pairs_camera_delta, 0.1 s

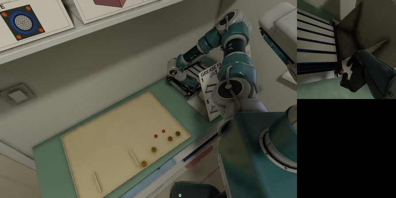R 252 -55 980, 8 65 76, 100 -3 -7, 11, tips 18 29 107, 17 66 108, 6 43 74, -10 41 66, -22 39 59. Base. Camera 1649, -7 -65 -76

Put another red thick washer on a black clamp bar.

position x=-1 y=-1 z=-1 rotation rx=+0.0 ry=+0.0 rz=+0.1 grip=-1 thumb thumb_x=+0 thumb_y=+0 thumb_z=+0 index index_x=+0 index_y=+0 index_z=+0 middle middle_x=+0 middle_y=+0 middle_z=+0 ring ring_x=+0 ring_y=+0 ring_z=+0 little little_x=+0 little_y=+0 little_z=+0 | base forward=+0 left=+0 turn_left=+0.0
